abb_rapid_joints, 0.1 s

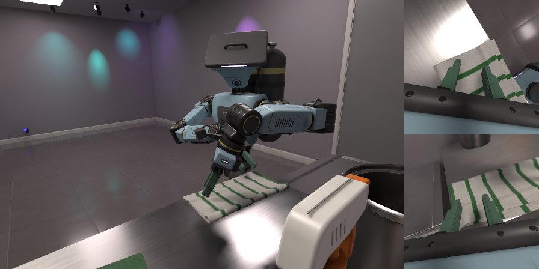R joints 70 -15 -81 84 -140 36 30, 349 357 955, 20 92 -35, 98 -21 1, 38. L joints 104 61 -98 75 -72 72 -32, 562 404 965, 34 -29 -89, -70 -72 -3, 39. Torso joints 180. Camera 913 849 1262, -59 -77 -25, -79 61 -3
T_ROB_R: MoveAbsJ [70.0,-14.8,-81.0,84.3,-140.1,36.4,29.9], vmax, fine, tool0;
T_ROB_R: g_MoveTo 38.3;
T_ROB_L: MoveAbsJ [104.2,61.2,-98.5,75.2,-72.0,71.6,-32.5], vmax, fine, tool0;
T_ROB_L: g_MoveTo 39.3;
Set_torso [180.2];

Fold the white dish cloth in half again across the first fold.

T_ROB_R: MoveAbsJ [70.2,-14.5,-80.8,83.7,-139.2,35.3,29.2], vmax, fine, tool0;
T_ROB_L: MoveAbsJ [103.6,60.0,-97.1,70.0,-69.2,76.9,-44.9], vmax, fine, tool0;
